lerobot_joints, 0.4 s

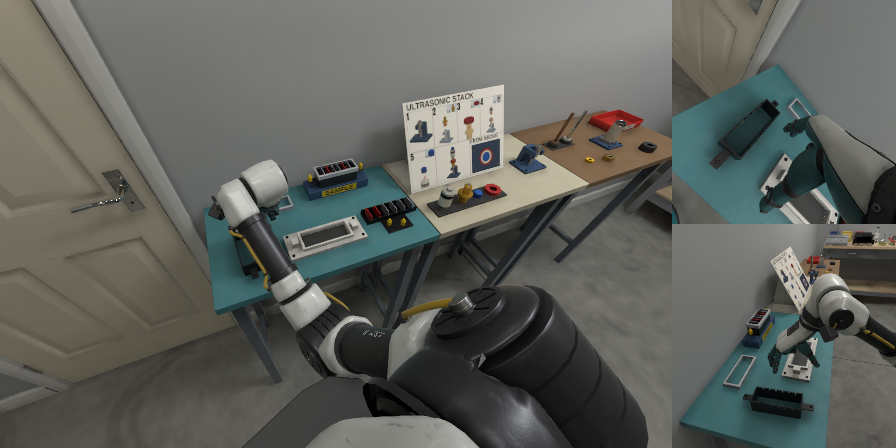R joints 28 -3 97 -9 -97 3, 527 -236 109, -16 -4 -99, 98 -12 -16, 96, tips 15 -12 123, 23 106 124, 6 106 125, -10 40 66, -21 39 59. Torso joints 430. Base. Head -41 47. Camera 53 -56 653, 51 -45 -73, -66 -75 0
{"j1.pos": 28.2, "j2.pos": -2.6, "j3.pos": 97.1, "j4.pos": -8.6, "j5.pos": -97.5, "j6.pos": 3.2, "grip.pos": 100, "thumb_x.pos": 15.0, "thumb_y.pos": -12.3, "thumb_z.pos": 123.0, "index_x.pos": 23.2, "index_y.pos": 105.6, "index_z.pos": 124.3, "middle_x.pos": 5.9, "middle_y.pos": 106.2, "middle_z.pos": 125.3, "ring_x.pos": -10.2, "ring_y.pos": 40.4, "ring_z.pos": 66.4, "little_x.pos": -21.0, "little_y.pos": 39.3, "little_z.pos": 59.4, "t1.pos": 430.0, "forward.pos": 0.0, "left.pos": 0.0, "turn_left.pos": 0.0, "pan.pos": -41.3, "tilt.pos": 46.9}

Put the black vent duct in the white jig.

{"j1.pos": 29.0, "j2.pos": 0.0, "j3.pos": 97.6, "j4.pos": 6.9, "j5.pos": -95.3, "j6.pos": -24.6, "grip.pos": 100, "thumb_x.pos": 14.9, "thumb_y.pos": -11.9, "thumb_z.pos": 123.1, "index_x.pos": 23.3, "index_y.pos": 105.6, "index_z.pos": 124.3, "middle_x.pos": 5.4, "middle_y.pos": 106.2, "middle_z.pos": 125.3, "ring_x.pos": -10.0, "ring_y.pos": 40.2, "ring_z.pos": 66.9, "little_x.pos": -21.1, "little_y.pos": 39.0, "little_z.pos": 59.7, "t1.pos": 430.0, "forward.pos": -0.1, "left.pos": 0.0, "turn_left.pos": 0.0, "pan.pos": -41.3, "tilt.pos": 46.9}
